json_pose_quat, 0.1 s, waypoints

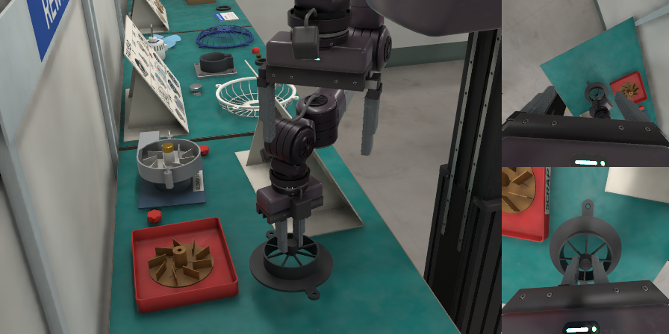R 310 31 885, 0 1 -100, -97 -24 0, 22. L 344 238 1208, 0 0 -100, 82 -57 0, 110. Base. Camera 562 795 1514, -20 -84 -50, -97 26 -4
{"right": {"position": [0.310, 0.031, 0.885], "rotation": [0.003, -0.788, 0.615, 0.002], "gripper": 0.022}, "left": {"position": [0.344, 0.238, 1.208], "rotation": [0.001, 0.887, 0.462, 0.000], "gripper": 0.110}, "base": [0.000, 0.000, 0.000]}

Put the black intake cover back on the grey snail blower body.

{"right": {"position": [0.324, 0.013, 0.932], "rotation": [0.002, -0.797, 0.604, 0.003], "gripper": 0.000}, "left": {"position": [0.344, 0.237, 1.208], "rotation": [0.000, 0.887, 0.462, 0.002]}}
